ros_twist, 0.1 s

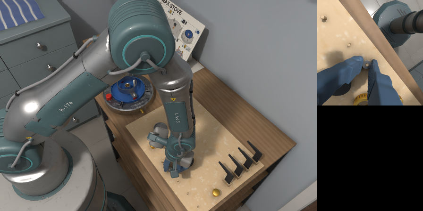R 365 -195 24, -7 14 -99, -43 89 15, 16. Camera 70 -460 893, 43 45 -78, 72 -69 -1

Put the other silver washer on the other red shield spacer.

twist: {linear: {x: -0.006, y: -0.008, z: 0.009}, angular: {x: 0.00, y: 0.00, z: 0.00}}
gripper: {position: 0.015}
